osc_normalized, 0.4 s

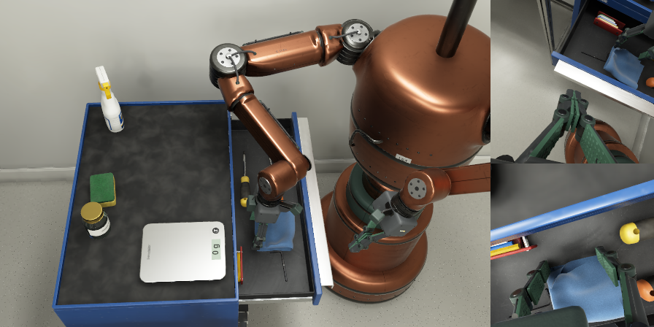R 598 -152 21, 11 -11 -99, -72 -69 0, 87. L 515 115 163, 36 -25 -90, -57 -82 0, 0. Camera 1183 295 1369, -45 -38 -81, -67 74 2

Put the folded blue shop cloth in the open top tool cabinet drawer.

[-0.013, -0.050, 0.113, -0.012, -0.008, -0.266, -0.21, 0.000, 0.000, 0.000, 0.000, 0.000, 0.000, 1.00]
